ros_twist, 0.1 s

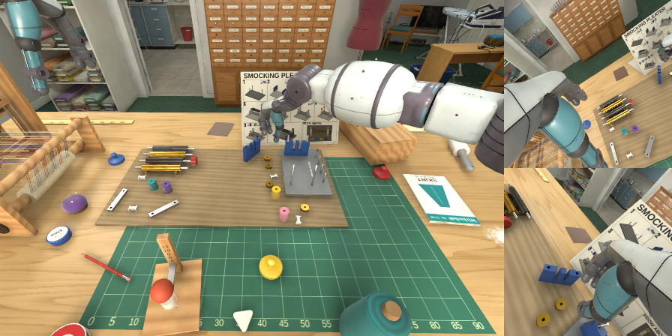R 911 -74 121, 1 0 -100, 86 51 1, 36, tips 21 29 154, 34 86 155, 9 87 155. L 644 360 435, 0 0 -100, -100 0 0, 119, tips 21 13 152, 30 -130 154, 6 -130 154. Base. Head 0 41. Camera 192 0 584, 75 0 -66, 0 -100 0

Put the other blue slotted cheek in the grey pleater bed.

right_twist: {linear: {x: 0.014, y: 0.135, z: -0.013}, angular: {x: 0.07, y: 0.00, z: 0.69}}
right_gripper: {position: 0.036}
right_thumb: {thumb_x: 0.000, thumb_y: 0.000, thumb_z: 0.000}
right_index: {index_x: 0.000, index_y: 0.000, index_z: 0.000}
right_middle: {middle_x: 0.000, middle_y: 0.000, middle_z: 0.000}
left_twist: {linear: {x: 0.000, y: 0.000, z: 0.000}, angular: {x: 0.00, y: 0.00, z: 0.00}}
left_gripper: {position: 0.119}
left_thumb: {thumb_x: 0.000, thumb_y: 0.000, thumb_z: 0.000}
left_index: {index_x: 0.000, index_y: 0.000, index_z: 0.000}
left_middle: {middle_x: 0.000, middle_y: 0.000, middle_z: 0.000}
cmd_vel: {linear: {x: 0.000, y: 0.000}, angular: {z: 0.00}}
head: {pan: 0.00, tilt: 0.00}
